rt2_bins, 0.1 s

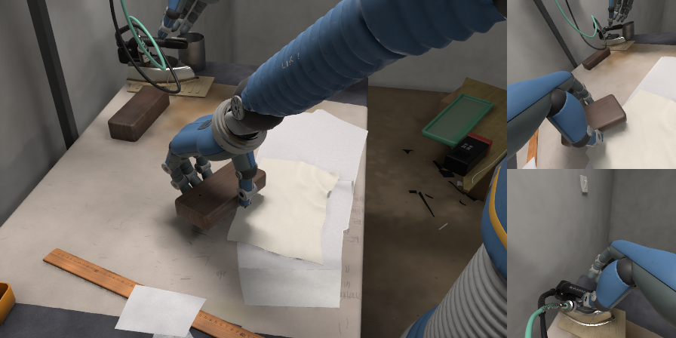R 1041 -413 974, 55 0 -83, 9 -99 6, 45, tips 26 39 198, 37 110 200, 7 110 200, -22 112 193. L 747 136 870, -6 -14 -99, -89 46 -1, 82, tips 27 -21 198, 37 -128 199, 7 -129 199, -22 -129 194. Camera 532 898 1497, 16 -79 -60, -98 -19 0

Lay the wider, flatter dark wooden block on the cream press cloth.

0 128 128 128 128 128 128 180 128 128 128 128 128 128 128 128 128 128 128 128 120 130 128 127 128 114 144 128 128 128 128 128 128 128 128 128 128 128 128
